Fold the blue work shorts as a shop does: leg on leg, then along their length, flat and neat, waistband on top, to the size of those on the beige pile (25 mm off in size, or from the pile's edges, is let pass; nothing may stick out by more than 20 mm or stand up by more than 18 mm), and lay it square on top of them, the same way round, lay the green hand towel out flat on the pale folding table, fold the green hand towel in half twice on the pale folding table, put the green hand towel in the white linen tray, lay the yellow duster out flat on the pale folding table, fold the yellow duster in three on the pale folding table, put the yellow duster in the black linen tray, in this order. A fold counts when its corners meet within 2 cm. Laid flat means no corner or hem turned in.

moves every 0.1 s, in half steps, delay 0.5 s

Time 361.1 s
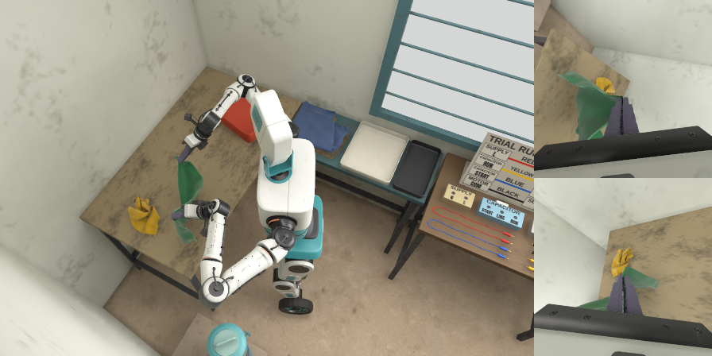C559 R392860494436575483545554572004e464832572 L393860425422558522438425478003e448822336

R517440506481522509500 L505440479485516508500
R511462504489514506500 L502462488491510505500
L499488496
hold
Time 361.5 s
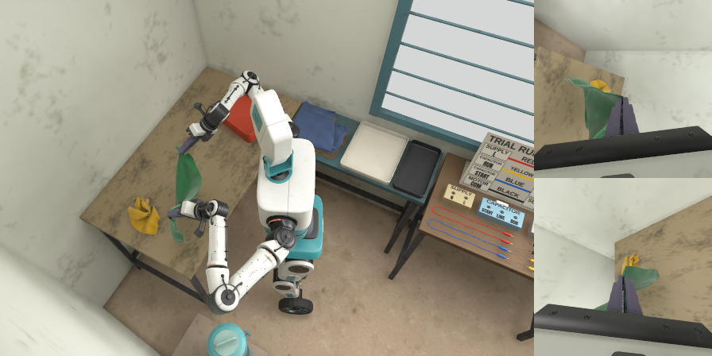C559 R397846496428568483551567554004e467829573 L394846420421556526441420495003e456820330

hold
hold
hold
hold
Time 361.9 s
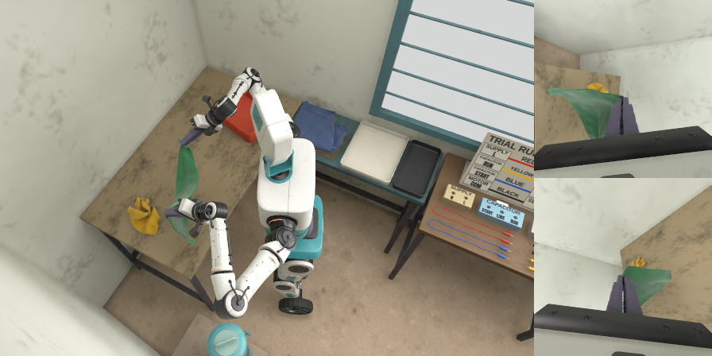C559 R399838497424563485553574542004e469825573 L395837417422555528444418505003e461819327

hold
hold
hold
hold
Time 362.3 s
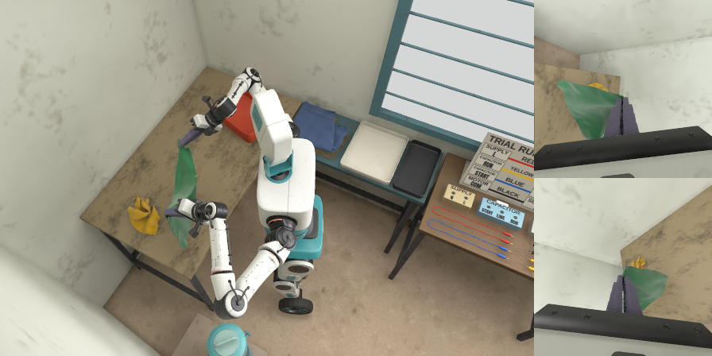C559 R399838497424563485553574543004e468825573 L395837417421555528444417505003e461819327

hold
hold
hold
hold
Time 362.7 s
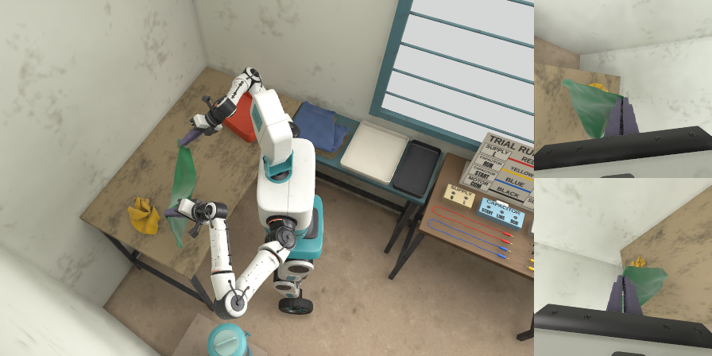C559 R399838497424563485553573543004e468825573 L395838417421555528444418505003e461819327

hold
hold
hold
hold
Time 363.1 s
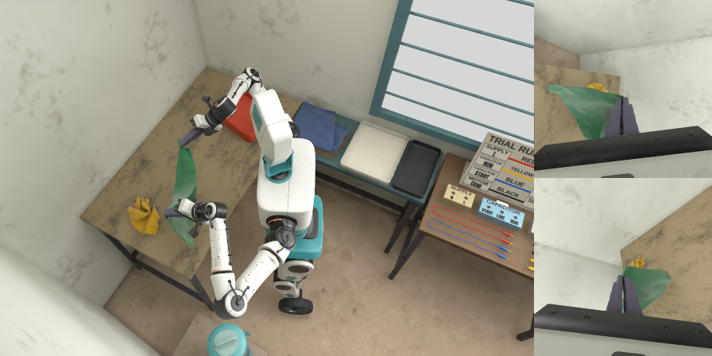C559 R399838497424563485553573543004e468825573 L395838417421555528444418505003e461819327

hold
hold
hold
hold
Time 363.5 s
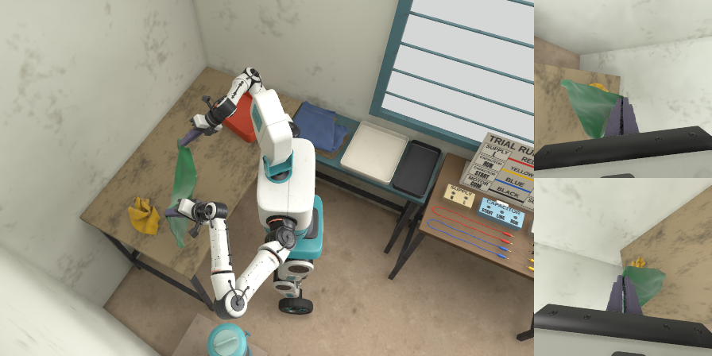C559 R399838497424563485553573543004e468825573 L395838417421555528444418505003e461819327

hold
hold
hold
hold
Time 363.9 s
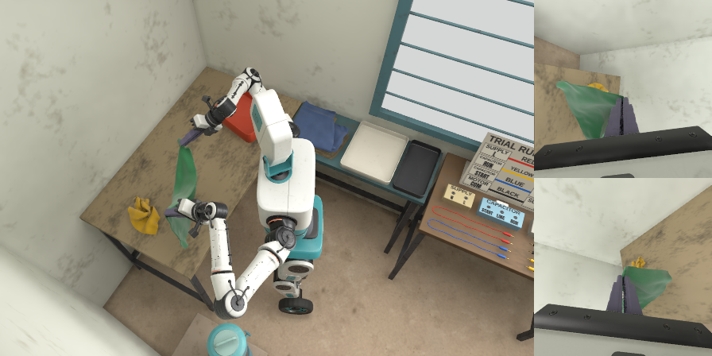C559 R399838497424563485553573543004e468825573 L395838417421555528444418505003e461819327

hold
hold
hold
hold
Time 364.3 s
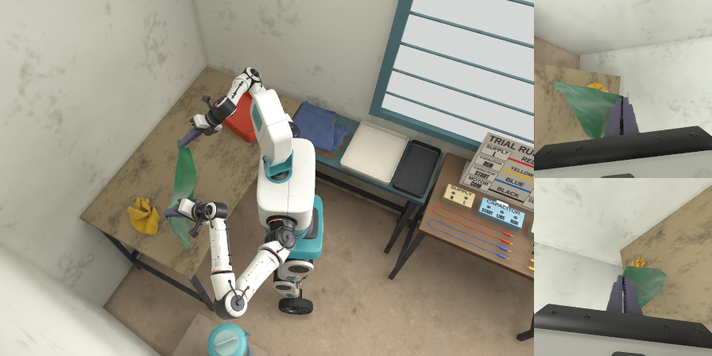C559 R399838497424563485553573543004e468825573 L395838417421555528444418505003e461819327

hold
hold
hold
hold
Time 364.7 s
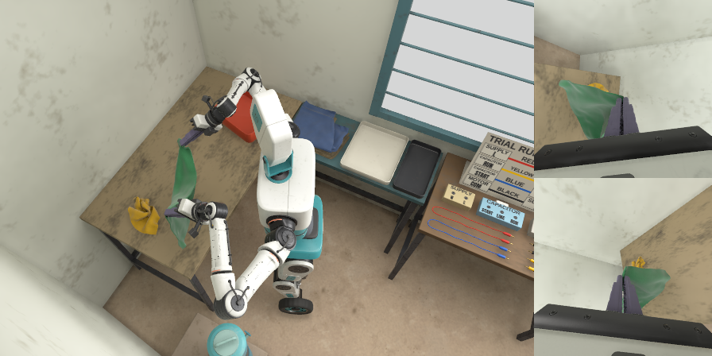C559 R399838497424563485553573543004e468825573 L395838417421555528444418505003e461819327

hold
hold
hold
hold
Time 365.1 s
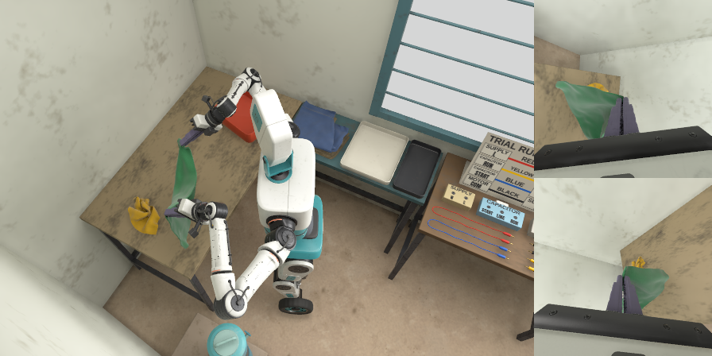C559 R399838497424563485553573543004e468825573 L395838417421555528444418505003e461819327

hold
hold
hold
B499500499
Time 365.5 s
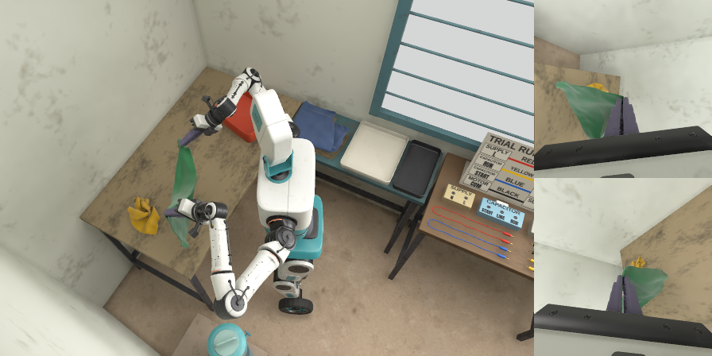C559 R399838497424563485553573543004e468825573 L395838417421555528444418505003e461819327

B499500491
B500500476
L500500502 B501500460
R501500504 L499500504 B500500448
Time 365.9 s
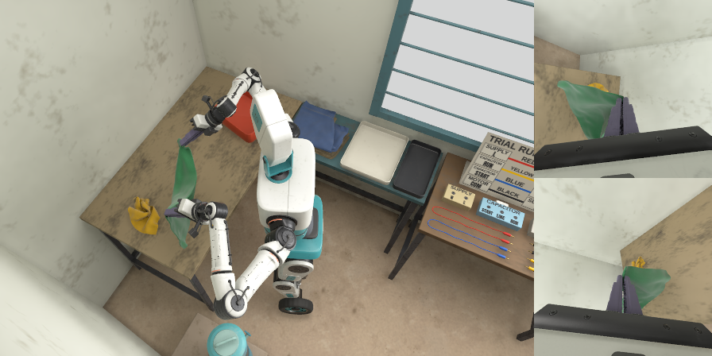C559 R399838497424563485553573543004e468825573 L395838417421555528444418505003e461819327

B500500439
L502498502 B500500432
B500500430
B500500432
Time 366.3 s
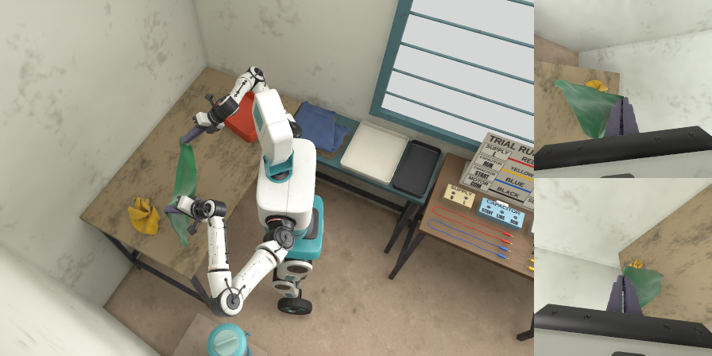C559 R403838504423563490555573539004e477825576 L393838425423555533444417508003e453819331

B500500438
B500500447
B500500459
B500500474
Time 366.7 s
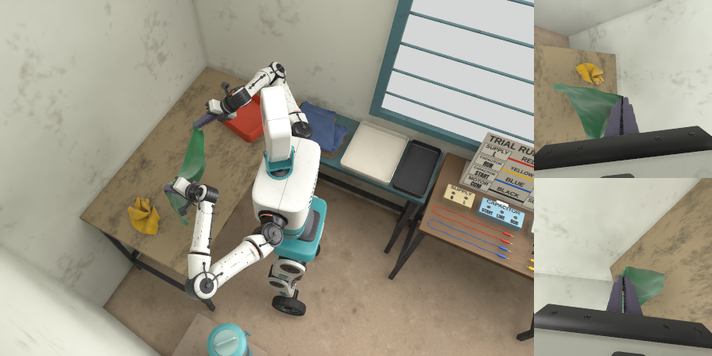C559 R416838526423563506562574527004e503825582 L391837450432555547447418519003e431818347

R498500498 L500500498 B500500489
L499500496
hold
hold
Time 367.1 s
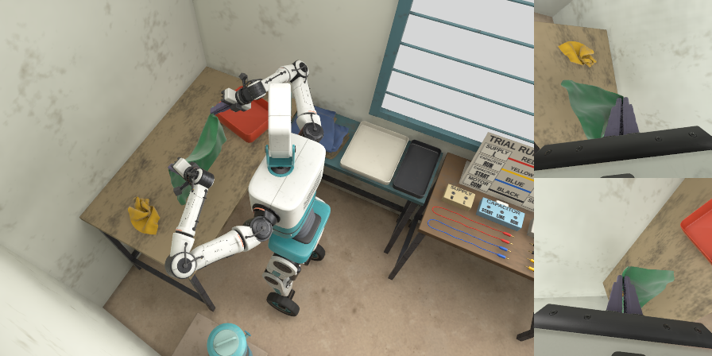C559 R430838542424563518565574517004e525825582 L393837471440555558451418528003e415818362

R500500500
hold
hold
hold
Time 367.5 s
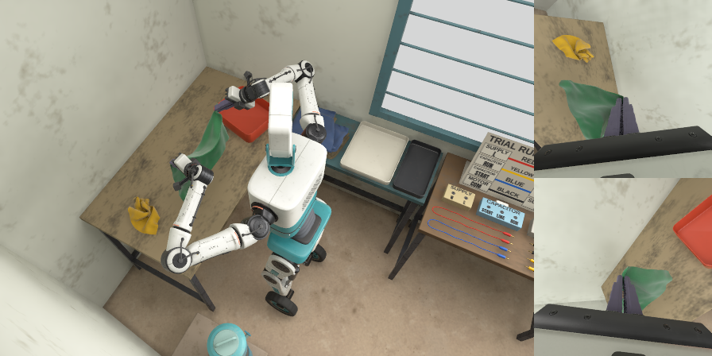C559 R432838543425563520566574516004e528825582 L393837473441555559451417529003e414819364

hold
hold
hold
hold
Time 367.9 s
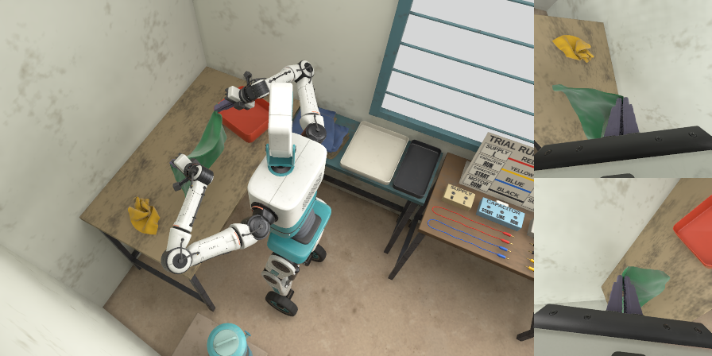C559 R432838543425563520566574516004e527825582 L393837473441555559451417529003e414819364

R487512520500498502500 L481512509
R472524541 L462524518502502500500
R465528550498498502500 L453530523
R465526548499498504500 L453528521502502500500
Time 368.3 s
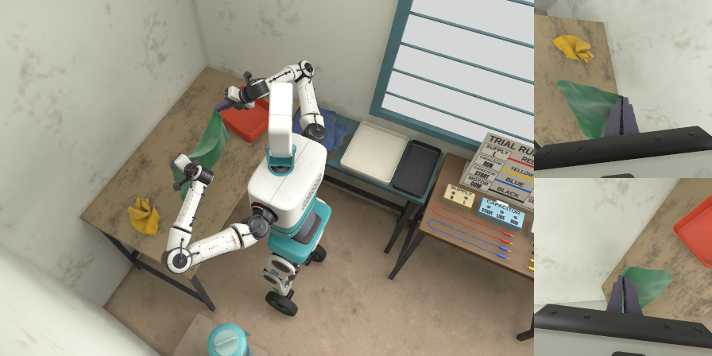C559 R432838543425563520566574516004e527825582 L393837473441555559451417529003e414819364

R467526547501496506500 L457528521
R469528549501496504500 L457528521502502500500
R467528549499498504500 L453528521
R467528547499498504500 L452528519502502500500
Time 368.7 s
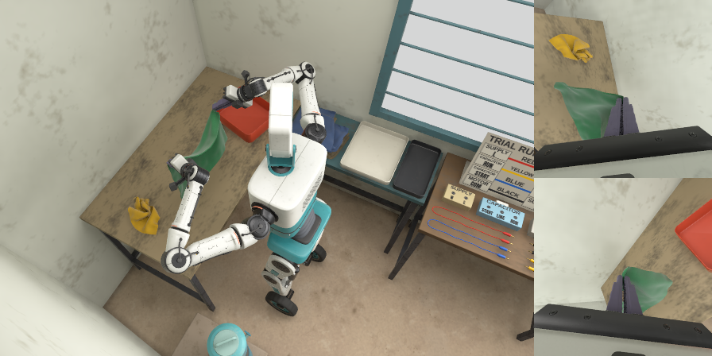C559 R427842550424563518565574516004e530830583 L386842476442555560451418528003e412822365

R466528545501498504500 L454528519
R466526545501496504500e504512501 L456526519502502500500e494506511
R464528546499496504500 L457528521
R465528548499498504500 L455526521502502500500
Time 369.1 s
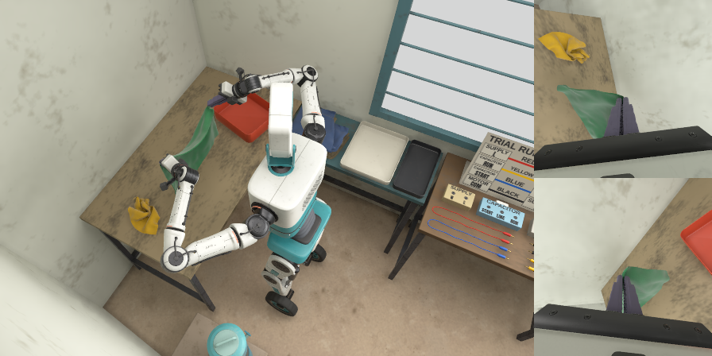C559 R419848561422560516562576518004e533836584 L376848481443555561451418528003e410825367

R467530547501498504500 L455528523
R467528547501498504500 L455528521502502500500
R467526547499498504500 L455528521
R467526547499498504500 L454528519502502500500
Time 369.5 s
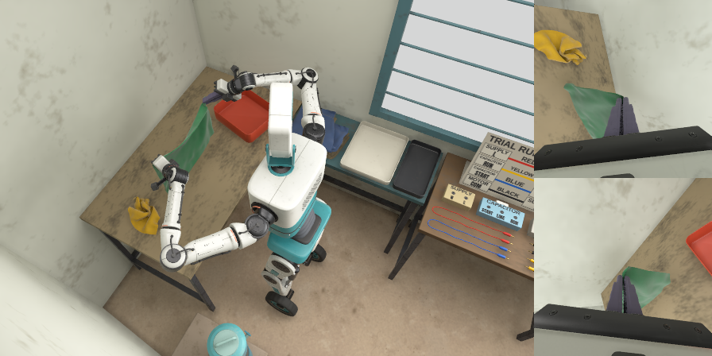C559 R412854571420559514560578519004e533839585 L366854485444554563451418528003e408828369

R469528547501498504500 L452528519
R470526545501498504500 L456526517
R483514533 L471516506500500500500
L488504498
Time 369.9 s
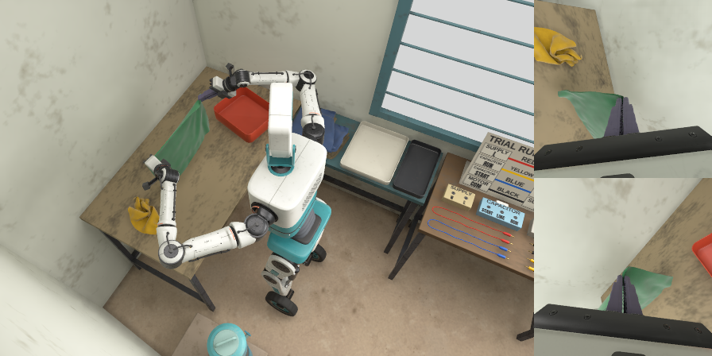C559 R404860581419557512558579520004e531843585 L357860490446554564450418528003e405831374

R505498507
hold
hold
hold
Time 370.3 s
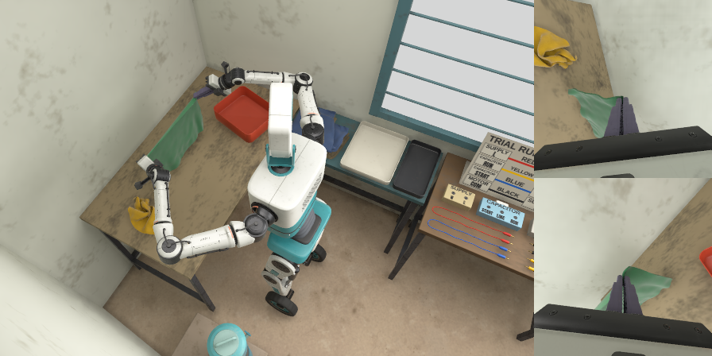C559 R398866589417555509555581521004e528846584 L349866495447554566450418528003e403833378

hold
hold
hold
hold
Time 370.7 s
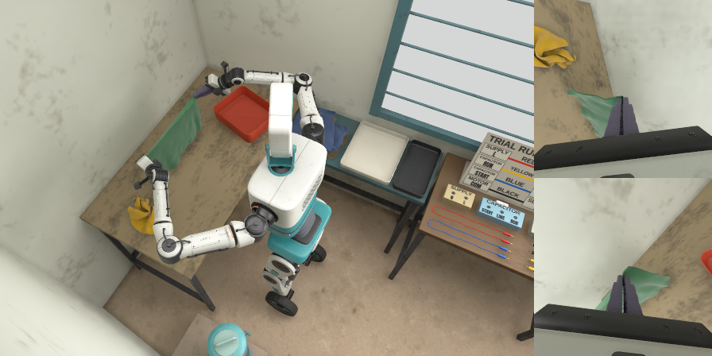C559 R398865589417555509555581521004e528846584 L349865495447554566451418528003e403833379

hold
hold
hold
hold
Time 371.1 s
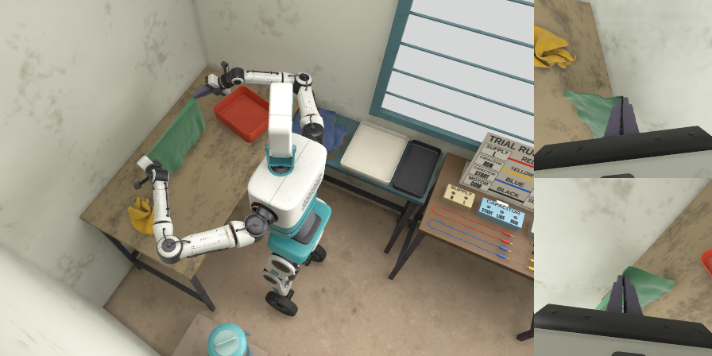C559 R398865589417555509555581521004e528846584 L349865495447554566451418528003e403833379

hold
hold
hold
hold
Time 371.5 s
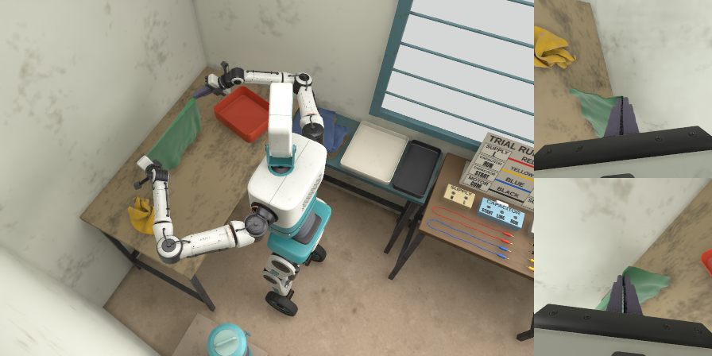C559 R398865589417555509555581521004e528846584 L349865495447554566451418528003e403833379

hold
hold
hold
hold
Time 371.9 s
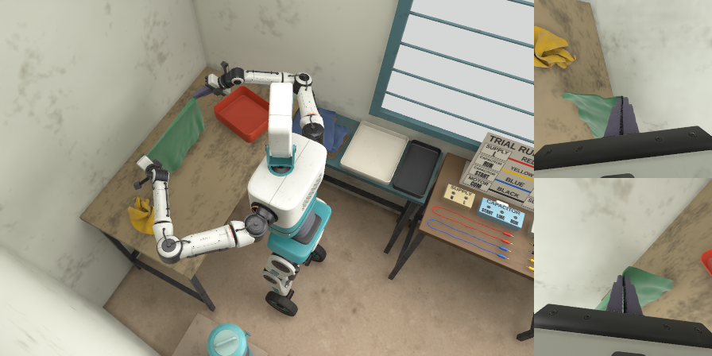C559 R398865589417555509555581521004e528846584 L349865495447554566451418528003e403833379

hold
hold
hold
hold
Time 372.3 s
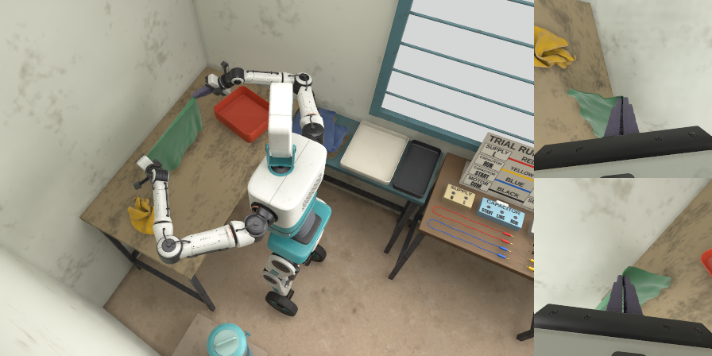C559 R398866589417555509555581521004e528846584 L349865495447554566451418528003e403833379

hold
hold
hold
hold
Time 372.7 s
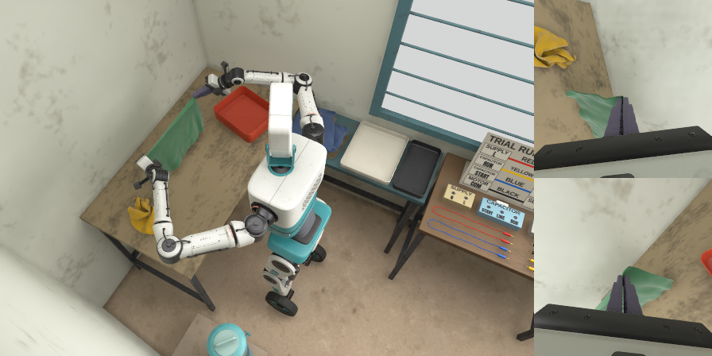C559 R398866589417555509555581521004e528846584 L349865495447554566451418528003e403833379

hold
hold
hold
hold
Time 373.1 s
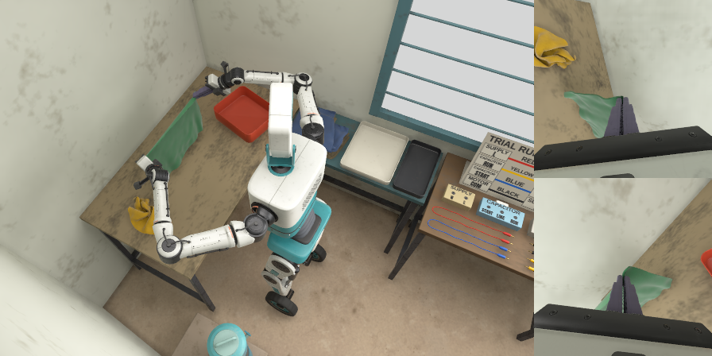C559 R398866589417555509555581521004e528846584 L349865495447554566451418528003e403833379

hold
hold
hold
hold
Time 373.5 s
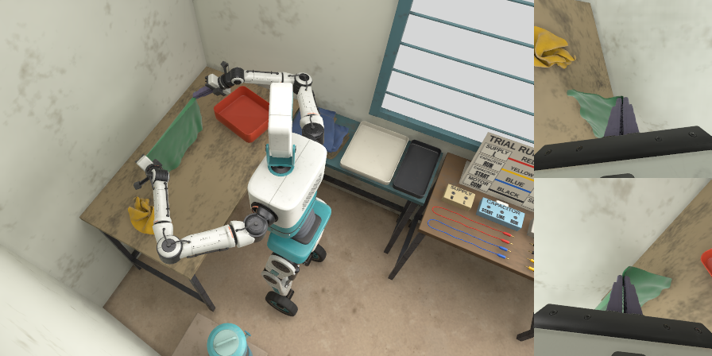C559 R398866589417555509555581521004e528846584 L349865495447554566451418528003e403833379

hold
hold
hold
hold
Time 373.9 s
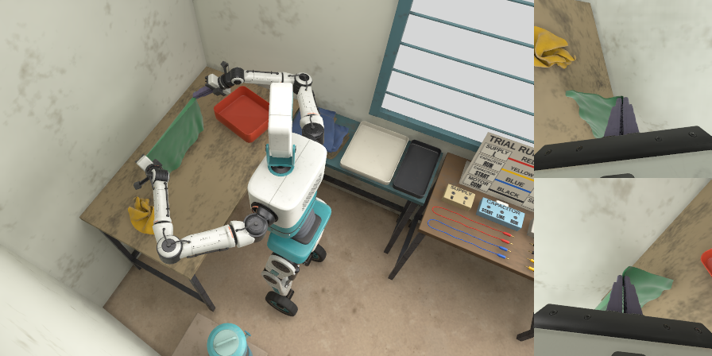C559 R398866589417555509555581521004e528846584 L349865495447554566451418528003e403833379

R488512514e490496499 L484510500
R471524521 L475522508e494500517
R467528521 L473528510
R476530516 L481524507
